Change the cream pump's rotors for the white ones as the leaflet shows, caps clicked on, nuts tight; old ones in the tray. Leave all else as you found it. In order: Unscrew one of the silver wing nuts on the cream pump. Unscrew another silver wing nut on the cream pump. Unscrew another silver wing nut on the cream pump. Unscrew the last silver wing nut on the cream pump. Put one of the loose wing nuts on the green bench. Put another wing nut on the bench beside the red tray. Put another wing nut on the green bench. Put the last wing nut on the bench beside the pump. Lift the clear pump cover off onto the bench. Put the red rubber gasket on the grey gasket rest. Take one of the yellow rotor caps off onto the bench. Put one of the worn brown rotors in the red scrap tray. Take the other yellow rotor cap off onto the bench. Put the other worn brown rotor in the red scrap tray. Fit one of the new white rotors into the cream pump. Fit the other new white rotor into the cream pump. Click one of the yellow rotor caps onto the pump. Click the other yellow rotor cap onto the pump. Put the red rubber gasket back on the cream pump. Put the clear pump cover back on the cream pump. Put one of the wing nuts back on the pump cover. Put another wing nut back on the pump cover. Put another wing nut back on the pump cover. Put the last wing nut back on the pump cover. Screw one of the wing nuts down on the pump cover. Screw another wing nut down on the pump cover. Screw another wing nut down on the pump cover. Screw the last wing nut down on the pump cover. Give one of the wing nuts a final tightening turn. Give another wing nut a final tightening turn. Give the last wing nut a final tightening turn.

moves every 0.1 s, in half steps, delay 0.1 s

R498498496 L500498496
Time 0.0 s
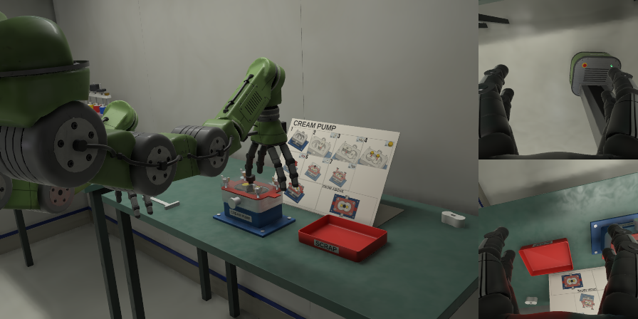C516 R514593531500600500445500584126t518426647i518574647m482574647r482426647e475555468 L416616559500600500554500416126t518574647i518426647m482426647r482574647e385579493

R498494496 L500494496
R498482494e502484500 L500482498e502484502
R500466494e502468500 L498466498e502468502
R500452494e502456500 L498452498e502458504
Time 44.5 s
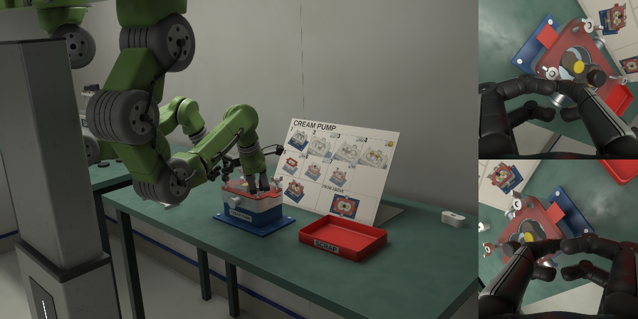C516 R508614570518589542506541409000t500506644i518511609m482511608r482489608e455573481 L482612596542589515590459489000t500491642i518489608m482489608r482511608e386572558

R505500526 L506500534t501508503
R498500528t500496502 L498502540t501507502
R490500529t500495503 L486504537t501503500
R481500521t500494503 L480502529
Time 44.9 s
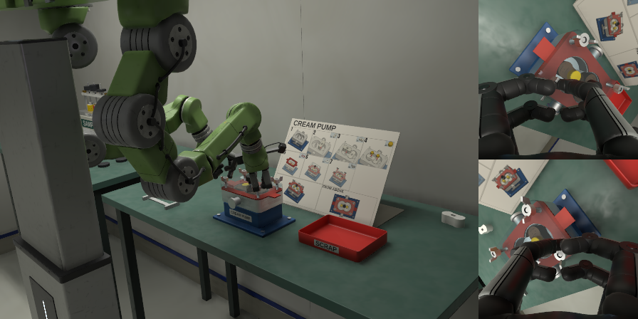C516 R509613575518589542506541409000t501507643i518511609m482511608r482489608e458573486 L484612601542589514590459489000t500502646i518489608m482489608r482511608e389572559

R473500512t500493503 L475500517t501500500
R470500502t499494503 L472498506t501495499
R468498494t498495502 L472498496
R469498486t498498501 L473498487t500494498
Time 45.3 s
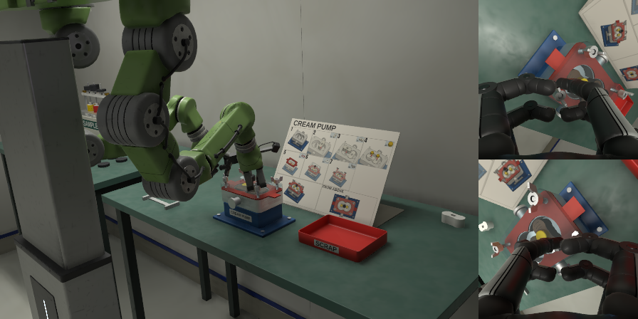C516 R504614578518589541506541409000t501499647i518511609m482511608r482489608e457574484 L478613605543589515590459489000t501503647i518489608m482489608r482511608e386572557

R475498479t498499501 L479498481t499497499
R483498477t499500500 L485498477t499497499
R493500474t500501500 L494500472t499500501
R501500474e487490481 L504500472
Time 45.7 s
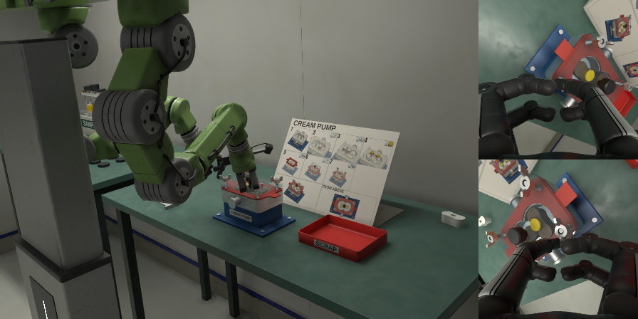C516 R500613574518589542506541409000t500498647i518511609m482511608r482489608e455573481 L475612601543589515590459489000t500499646i518489608m482489608r482511608e383572555

R511500477 L511500473
R519502483 L517500477
R521500489 L521500485
R524498495 L524500493
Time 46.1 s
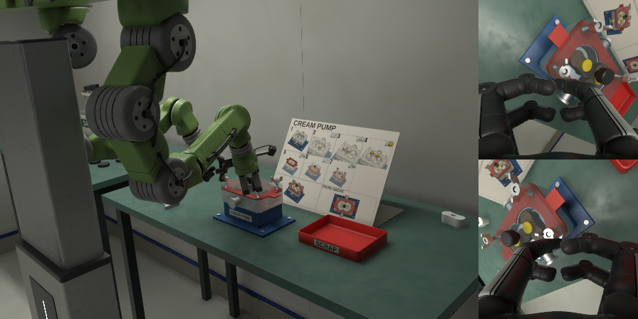C516 R503614569518589542506541409000t500499647i518511609m482511608r482489608e453572478 L479613595542589515590459489000t500500647i518489608m482489608r482511608e382572556

R526498503t500501500 L522498503
R525498509 L521498509
R514490507 L513488509
R504478504 L502478504
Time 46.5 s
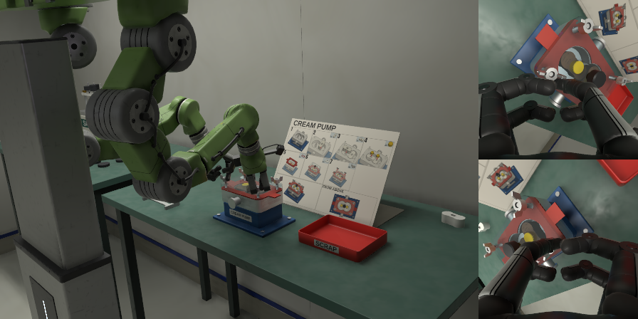C516 R508613570518589542506541409000t500500647i518511609m482511608r482489608e455572482 L483612597542589515591459489000t500500647i518489608m482489608r482511608e387572558

R504466496 L494466504
R507460488 L486460509
R515466479 L479466517
R521476475 L475476521
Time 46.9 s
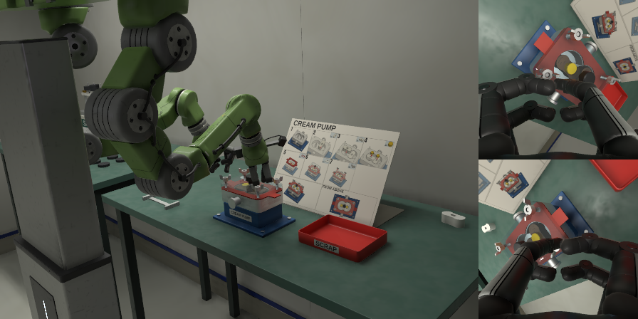C516 R509606569518589542506541409000t500500647i518511609m482511608r482489608e455571483 L481605598543589515590459488000t500500647i518489608m482489608r482511608e387571558

R515488483 L485486517
R506494494 L494496506
hold
hold
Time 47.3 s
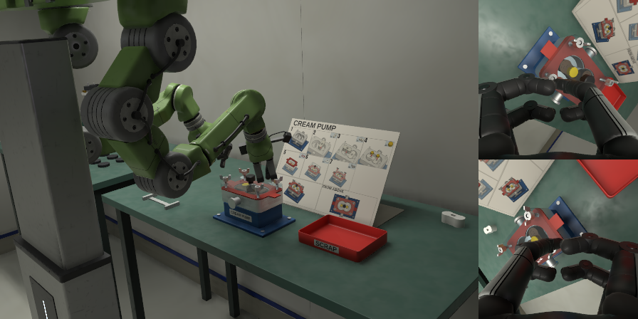C516 R512604566518589542506541409000t500500647i518511609m482511608r482489608e455570483 L479603601543589515590459489000t500500647i518489608m482489608r482511608e387570557

hold
hold
R498500500 L498500498
R498504500 L496504500
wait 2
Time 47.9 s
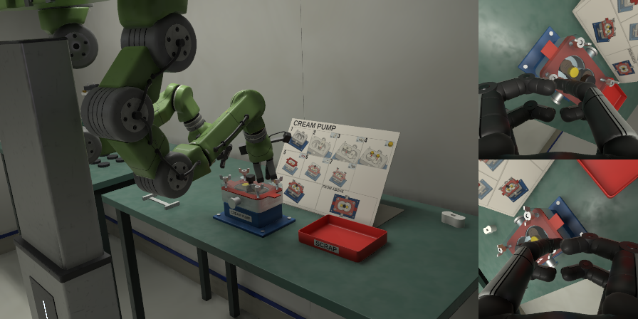C516 R512604566518589541506541409000t500500647i518511609m482511608r482489608e455570483 L478604601542589515590459489000t500500647i518489608m482489608r482511608e386570557

hold
Lt501502501i500499502m500500502r500500502
R498500498 Lt504517505i500493517m500494517r500507517
Lt509540507i500472535m500472535r500528535
Lt513559502i500448535m500448535r500552535
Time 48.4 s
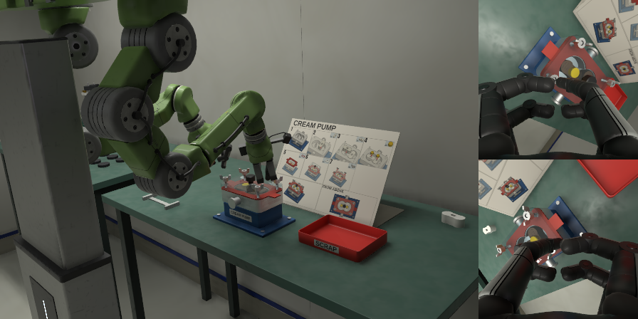C516 R512605566518589541506541409000t500500647i518511609m482511608r482489608e455570483 L478604601542589515590459489020t504517652i518481626m482482626r482519627e386570557

Lt513554495i500445520m500445520r500555520
Lt509535493
Lt506517495m500483499
Li500495499m500495499r500505499
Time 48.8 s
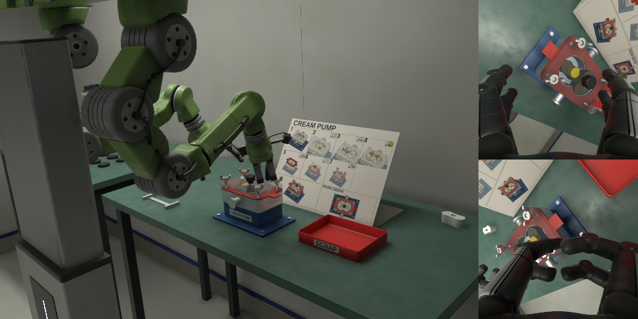C516 R512605566518589541506541409000t500500647i518511609m482511608r482489608e455570483 L478604601542589515590459489126t517572648i518428647m482427647r482572647e386570557

hold
Rt501498500i500501501m500500502r500500502
Rt504483505i500507516m500506517r500494517
Rt509460507i500528535m500528535r500472535
Rt513443503i500552535m500552535r500448535
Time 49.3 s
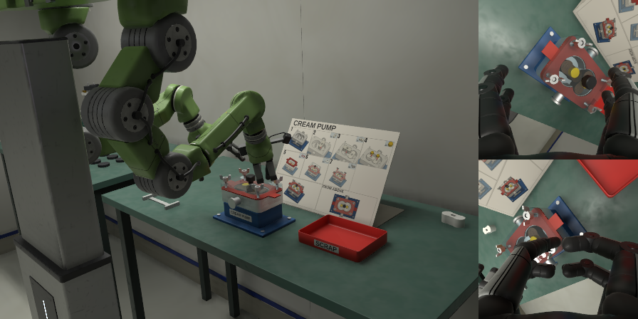C516 R512605566518589541506541409020t504483652i518519626m482518627r482482626e455570483 L478604601542589515590459489126t519574647i518426646m482426646r482574647e386570557

Rt512449497i500555520m500555520r500445520
Rt509464493
Rt506481494r500483499
Ri500505499m500505499r500495499
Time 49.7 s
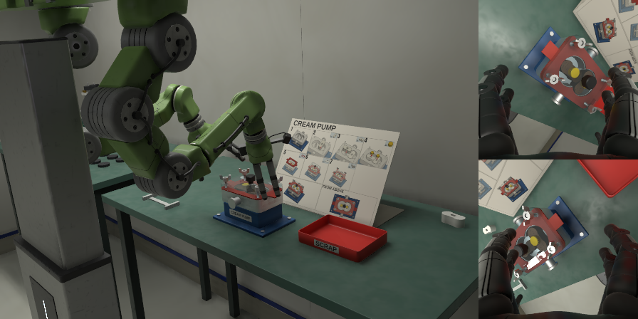C516 R512605566518589541506541409124t516431649i518571647m482571647r482429647e455570483 L478604601542589515590459489126t519574647i518426646m482426646r482574647e386570557

hold
R498498504498502502500t500504500i500495500m500496500r500505500 L500500498500498500500t500495500i500505500m500505500r500495500
R499498512494504504500t500511500i500489500m500489500r500510500 L502500496498490502500t500490500i500511500m500511500r500490500
R499498524488506509500t500512500i500488500m500488500r500512500 L504500496496482506500t500489500i500512500m500512500r500489500
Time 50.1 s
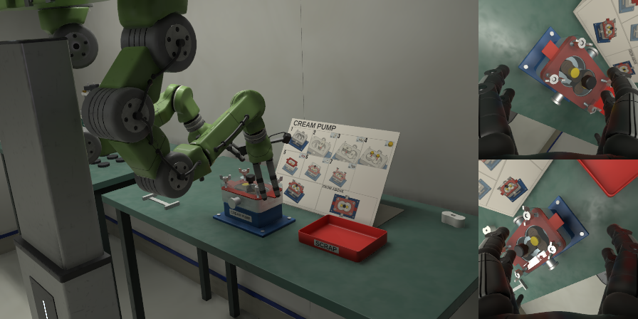C516 R512605567517590540504540409126t518429647i518570647m482571647r482429647e455570483 L478604601542589515591459490126t519571647i518429647m482429647r482571647e386570557

R502496536483510515500t500510500i500489500m500489500r500511500 L508500496492476508500t500491500i500511500m500511500r500489500
R503494546479512519500t500506500i500488500m500489500r500511500 L512498495490472509500t500493500i500512500m500511500r500489500
R501494550477512521500t500505500i500488500m500489500r500511500 L512500493490468509500t500494500i500512500m500512500r500489500e529488514
R501496552477514523500t500505500i500488500m500489500r500511500 L512500493490466509500t500495500i500512500m500512500r500489500
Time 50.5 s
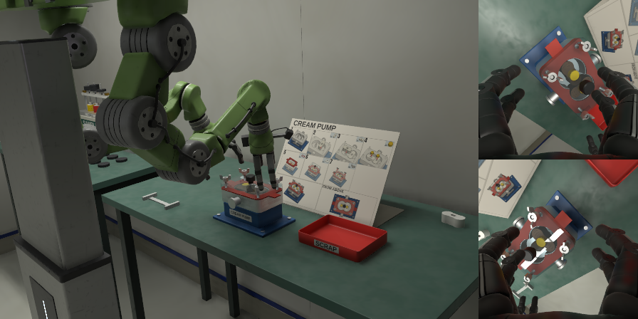C516 R512604575509596527494528404098t518442647i518555647m482556647r482444647e464568495 L480604601534593517593464510098t519559647i518444647m482444647r482557647e391570560

R501498552479514525500t500506500i500488500m500489500r500511500 L510498495488466509500t500494499i500512500m500512500r500489500
R503500548481514523500t500508500i500488500m500489500r500511500 L510498495488468509500t500493499i500512500m500512500r500489500
R502504544481512523500t500508500i500488500m500489500r500511500 L508498496488466507500t500492500i500512500m500512500r500489500
R500506538485510521500t500509500i500488500m500488500r500512500 L508500496486466505500t500491500i500512500m500512500r500489500
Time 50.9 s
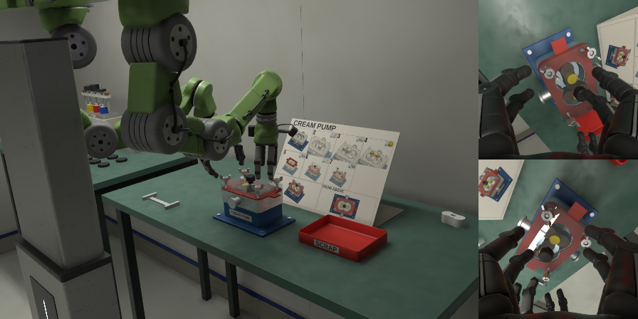C516 R512605587491599509479507403072t518451647i518539647m482541647r482459647e478559517 L483604600522596516588473539073t519550647i518460647m482460647r482542647e399567563

R500504528491508515500t500509500i500488500m500488500r500512500 L510500495486466505500t500490500i500512500m500512500r500488500
R499502516494506508500t500509500i500488500m500488500r500512500 L508500496486468505500t500491500i500512500m500512500r500488500
R500500506498504504500t500510500i500488500m500487500r500513500 L508498496486468503500t500490500i500512500m500512500r500487500
Rt500512500i500495500m500488500r500512500 L506498496486466503500t500488500i500507500m500507500r500487500
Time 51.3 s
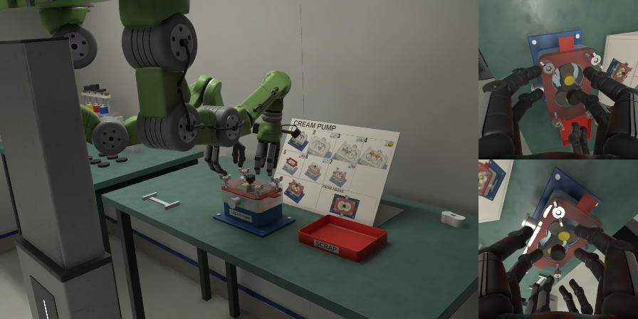C516 R512606591484599504474500403050t518461647i518527647m482529647r482471647e482556523 L484605599516598512578480559050t519539647i518473647m482473647r482530647e404566565

Rt500513500i500495500m500494500r500506500 L506500498486466501500t500488500i500505500m500505500r500494500
R498498498t500513500i500496500m500496500r500504500 L508500500486466501500t500488500i500504500m500504500r500495500
Rt500503499i500495499m500495499r500505499 L506500500486468501500t500497499i500503499m500503499r500497499
Rt500506498i500488497m500489497r500511497 L506500500486468499500t500496498i500510497m500510497r500490497
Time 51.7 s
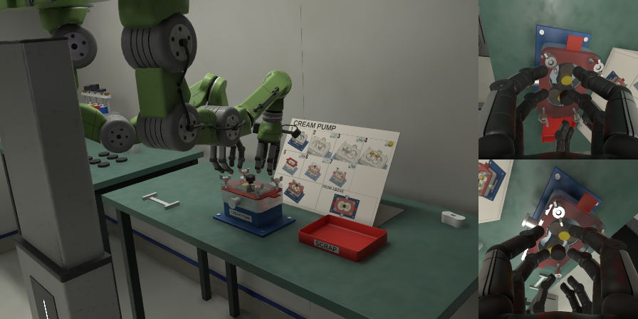C516 R512606591484599505474500403027t518477647i518520647m482519647r482480647e482556524 L486605599513599504558489581028t519524647i518480647m482480647r482520647e410566568

Rt500504500i500499500m500499500r500501500 L504500500486466497500t500496500i500501500m500501500r500499500
Rt500507499i500495499m500496499r500505499 L504498500488466497500t500497501
Rt500502500i500505501m500505501r500495501 L504500498488468497500t500497501
Ri500504501 L502500498490474497500t500498499i500503499m500503499r500497499
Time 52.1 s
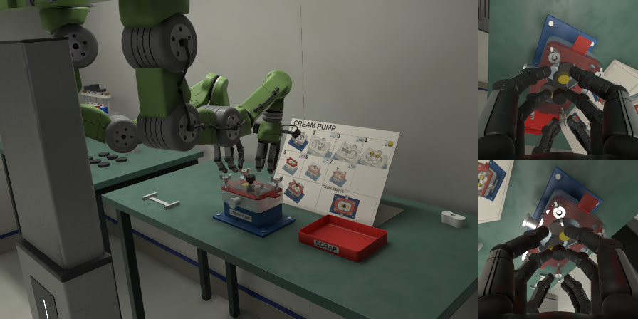C516 R512606591484599505474500403017t518482646i518515646m482515646r482485646e482556524 L487605599515599498536497593023t519521647i518482646m482482646r482518647e411567569

Rt500499501 L502500498492480496500t500498500i500499500m500499500r500501500
L500498500494486496500r500501500
hold
L498500498500498500500
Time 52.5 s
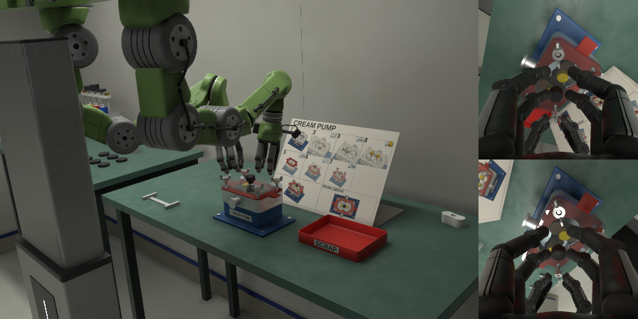C516 R512606591484599505474500403022t518481647i518519647m482518646r482481646e482556524 L488605599517598495526501597021t519519647i518482646m482482646r482518646e411568570

hold
hold
R498502494500486500500 L502506498500492498500
R495504488500472500500 L504516498500486498500
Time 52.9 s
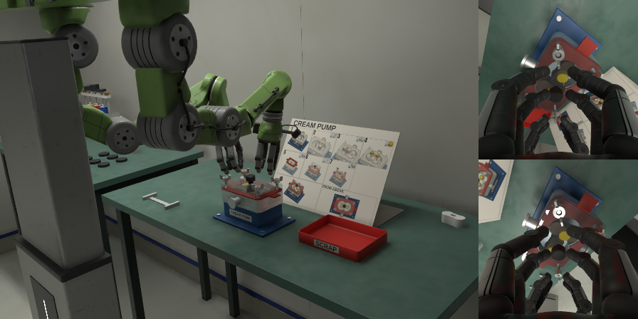C516 R512606591484599504475500403022t518481647i518519647m482518646r482481646e482556524 L488606599517598495525500597022t519519647i518481646m482481646r482519647e411568570

R495504486500466500500 L502520498502490500500
R497506488498468500500 L500520498t500497500i500502500m500502500r500497500
R498516492500480500500 L498518498500498500500t500495500i500504500m500504500r500495500
R498528496t500504500i500497500m500498500r500502500 L498512500t500495500i500504500m500504500
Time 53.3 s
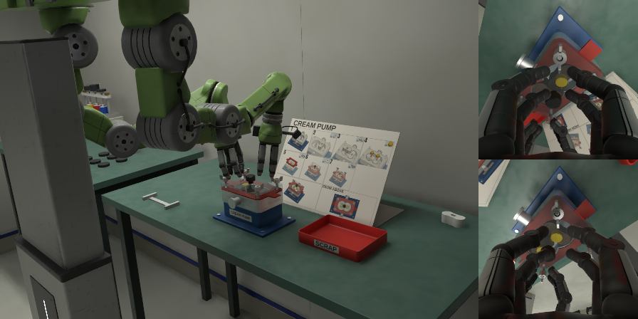C516 R512607589483599500498500400022t518481647i518519647m482519646r482481646e482554524 L489610599517598497519500598020t519518647i518482646m482482646r482518647e411570569

R498526498t500506500i500495500m500496500r500505500 L498506500t500495500i500504500m500504500r500495500
R498516498500500500500t500506500i500495500m500496500 Lt500495500i500504500m500504500r500495500
R498506498t500506500i500495500m500496500r500505500 Lt500495500i500504500m500504500r500495500
Rt500506500i500495500m500495500r500505500 Lt500495500i500504500m500505500r500495500
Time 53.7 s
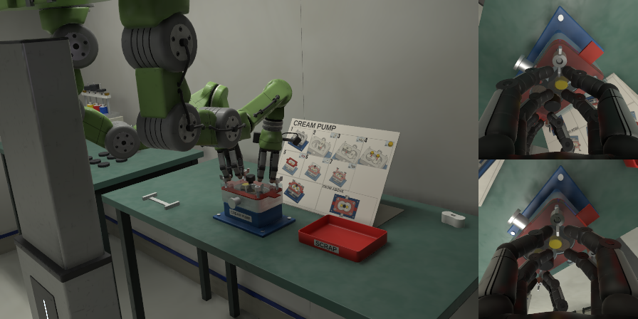C516 R512612589482598500499500400010t518488647i518514647m482515646r482486646e482557523 L489611599517598497518500598007t519510647i518487646m482487646r482511647e410571569

Rt500506500i500495500r500505500 Lt500495500i500505500m500505500r500495500
Rt500506500i500495500m500495500r500505500 Lt500495500i500505500m500505500r500495500
Ri500495500m500495500r500505500 Lt500499500i500501500m500505500r500496500
Rt500501499i500499499m500495500r500505500 L498498498500498500500t500498499i500502499m500501500r500499499
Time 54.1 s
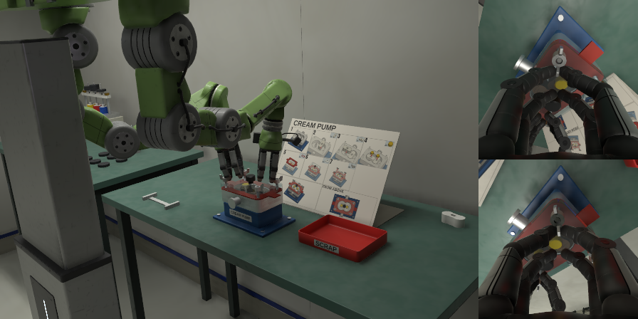C516 R512612589483598500499500400002t518493647i518510647m482510647r482491647e482557523 L488611599517598497518500598001t519507647i518490647m482492647r482507647e410571569

Rt500500499m500495500r500505500 L498498500500488500500t500493496i500510495m500508496r500491495
R498500498500498500500t500506497i500493497m500496498r500504498 L500498504500478500500t500487493i500518491m500515491r500484491
R500498494500488500500t500512495i500485494m500489494r500511494 L500494506500474500500t500486493i500519491m500517491r500482491
R500496492500478500500t500517492i500478489m500482489r500518489 L498492506500474500500
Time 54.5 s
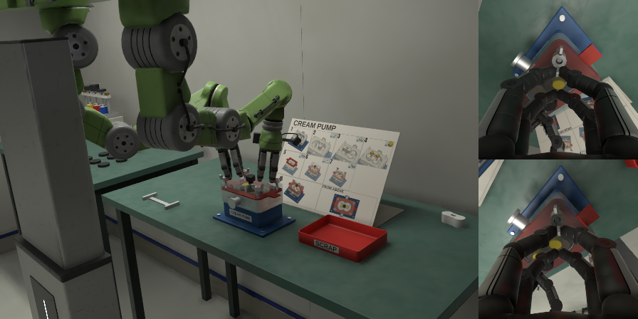C516 R512612588483598499503500400000t518494647i518510647m482506646r482494646e482556523 L489611600518598499505500600000t519506646i518491646m482494645r482505646e410571569

R499494490500474500500i500477488m500481489r500519489 L498488502500484500500r500483491
R500492492500474500500t500516492 L498482500i500519491m500517492r500483491
R498488494500484500500i500477489 L500476498t500487493m500517491r500482490
R498480496 L500476496t500486493i500520490
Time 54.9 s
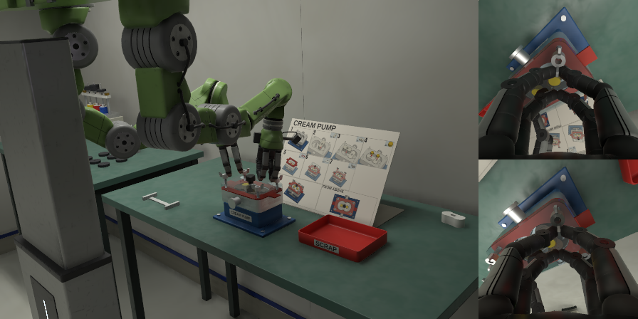C516 R512611587483598496519500402000t518495647i518509646m482506645r482495645e482555524 L488608601518598500498500600000t519506646i518491646m482494646r482505646e411571569

R498476496 L500482498m500518490
R498474498 Li500521490r500481490
R500482500 L498498498m500519490
hold
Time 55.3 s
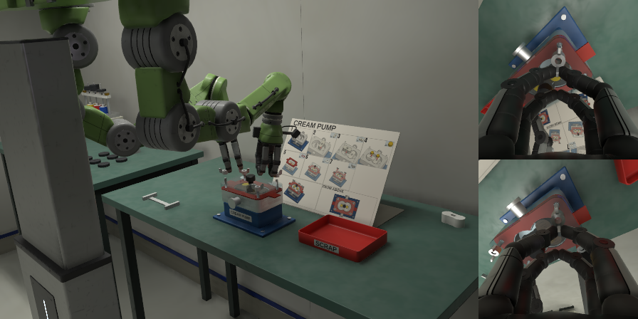C516 R512607587483598496520500402000t518495647i518509647m482506645r482495645e482552524 L489605601518598500498500600000t519506646i518491646m482494645r482504645e412569569

R498498498
R498498498
R498496494 L496498500
R499492478500506500500 L476498503500502500500
R500490458500512500500 L454498505500508500500
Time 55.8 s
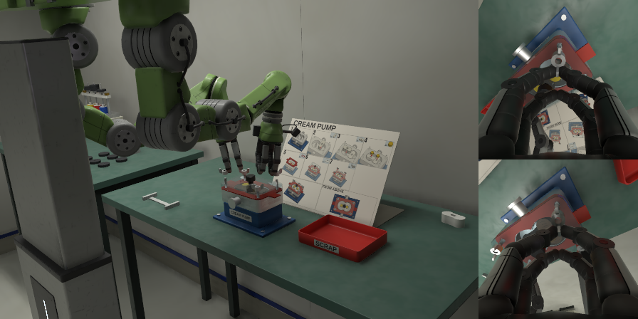C516 R512606586483598496520500402000t518495647i518509647m482506645r482495645e482552524 L488606601518598500498500600000t519506646i518491646m482494645r482504645e411569569

R500486434500520500500 L428504508502512500500
R499488416500526500500 L410514511502516500500
R501504408500530500500 L412540511500516500500
R503528410498530500500 L424566510500514500500
